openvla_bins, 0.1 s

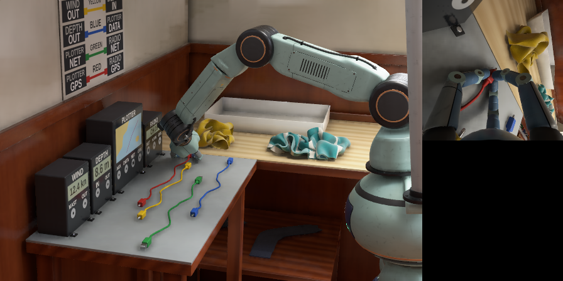R -70 39 2134, 11 32 94, 91 -42 4, 8, tips 0 -14 144, 6 4 142, -11 9 145. Base. Camera 1487, 2 -96 -29

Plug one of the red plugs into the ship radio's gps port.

128 123 126 128 127 128 0 128 131 126 124 126 125 132 125 124 128 128 128
